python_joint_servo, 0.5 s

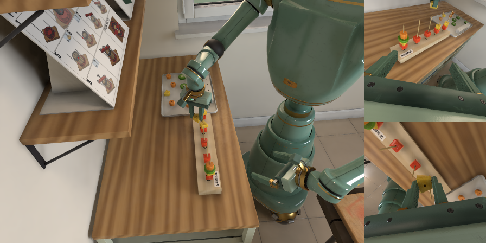R joints 46 17 -38 85 94 -142 65, 500 -169 971, 0 0 -100, 44 -90 0, 27. L joints 32 33 -28 76 128 -89 -55, 487 162 972, 5 -89 -45, -100 -5 0, 110. Torso joints 430. Camera 986 400 1719, -41 -56 -72, -77 64 -6
right.servo_j([0.804, 0.303, -0.655, 1.480, 1.647, -2.482, 1.142])
right.gripper.move(0.027)
left.servo_j([0.558, 0.578, -0.493, 1.323, 2.240, -1.551, -0.967])
left.gripper.move(0.110)
torso.move(0.430)

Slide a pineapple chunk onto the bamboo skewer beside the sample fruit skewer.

right.servo_j([0.889, 0.140, -0.702, 1.302, 1.533, -2.409, 0.633])
right.gripper.move(0.024)
left.servo_j([0.558, 0.578, -0.493, 1.321, 2.241, -1.552, -0.967])
